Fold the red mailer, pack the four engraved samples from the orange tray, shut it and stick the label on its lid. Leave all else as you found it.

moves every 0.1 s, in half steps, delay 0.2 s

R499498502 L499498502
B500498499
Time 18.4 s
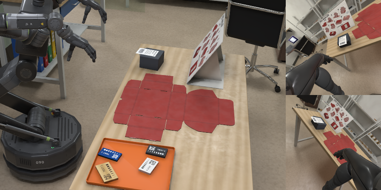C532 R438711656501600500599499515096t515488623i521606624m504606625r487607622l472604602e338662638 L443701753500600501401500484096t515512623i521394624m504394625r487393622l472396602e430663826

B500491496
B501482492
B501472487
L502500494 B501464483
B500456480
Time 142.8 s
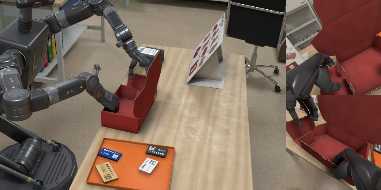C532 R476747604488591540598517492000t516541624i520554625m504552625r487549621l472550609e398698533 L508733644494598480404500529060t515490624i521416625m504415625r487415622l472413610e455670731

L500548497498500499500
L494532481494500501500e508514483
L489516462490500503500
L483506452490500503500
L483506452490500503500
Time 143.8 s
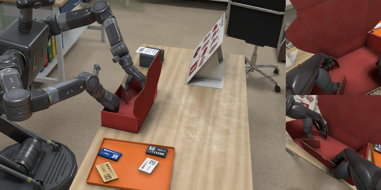C532 R476747604488591540598517492000t516541624i520554625m504552625r487549621l472550609e398698533 L503744629491595471404500529060t514490624i521416626m504415625r487415622l472413610e458677722

hold
hold
L498498493t501507500i501493499m500494500r500494500l500494498
L495498486t502514500i501486499m500489500r500489500l500490496
L493498482t502521498i501478498m500484500r500484500l500486495e498494479
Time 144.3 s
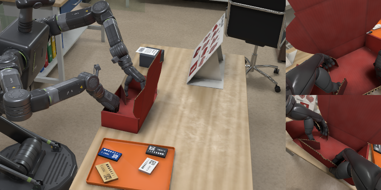C532 R476747604488591540598517492000t516541624i520554625m504552625r487549621l472550609e398698533 L503744628491595471404500529062t515492624i521415626m504414625r487414622l472412609e458677722

L495498484t502523495i500480497m500484500r500484500l500488494
L496496482t501519494i500486496l500492496
L495498484i500491496
L496498489
Lt503502499i500494497
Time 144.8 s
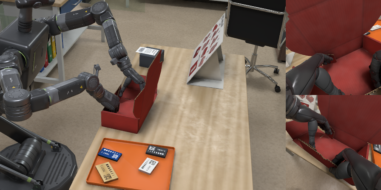C532 R476747604488591540598517492000t516541624i520553625m504552625r487549621l472550609e398698533 L502744623491595471404500529096t514517620i521393624m504395625r487394622l472396602e458677717

Lt505500500i500496498l500501501
Lt506497502i500498499
Lt506496502l500500501
Lt503494502i501498499
Lt500494502i501498499
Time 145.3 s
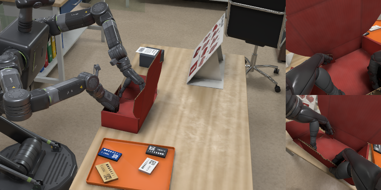C532 R476747604488591540598517492000t516541624i520554625m504552625r487549621l472550609e398698533 L501744623491595471404500529096t519513622i521392623m504394625r487394622l472397603e458677716

Lt498495502i501499499
Lt497496501
L500500503
Lt498499500
Lt498501499i500496499
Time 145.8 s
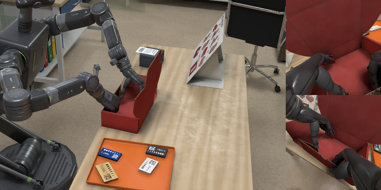C532 R476747604488591540598517492000t516541624i520554625m504552625r487549621l472550609e398698533 L501744623491595471404500529095t517505625i521396625m504394625r487394622l472398603e458677716

L500498503t498502499i500498500
Rt501537479m500494497
Lt499502499
Li499500500
hold
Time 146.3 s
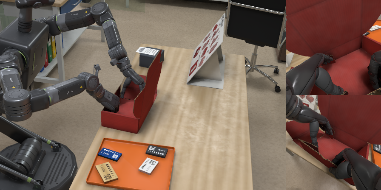C532 R476747604488591540598517492000t515541624i520553625m504552625r487549621l472550609e398698533 L502744623491595471404500529096t515506624i521395625m504394625r487394622l472398603e458677717

R496510502 Lt500501500i500499500
L499478504t501499501m500501500r500501500
L499444512497500500500
L500416520495498504500i500499500
L503412530492494507500t501501500e488466536
L508424543489486514500t500504499m500499500e486472542
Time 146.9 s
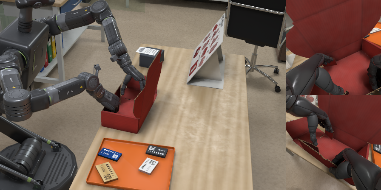C532 R476747604488591540598517492000t515541624i520554625m504552625r487549621l472550609e398698533 L502735624491595469404500529094t516505624i521396625m504396625r487395622l472398603e457673720

L513444560486476525500t499506499
L517462570485466531500
L519468572483464532500
L517474568485464534500
L517476568484464535500
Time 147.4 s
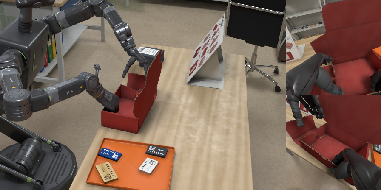C532 R476747604488591540598517492000t515541624i520554625m504552625r487549621l472550609e398698533 L505722638481588456402483508096t515511623i521395624m504395626r487395622l472398603e455670732

L517480565484462535500e491502538
L515484564485462534500
L511494553488464533500
L508504546489464534500
L505512536493464537500
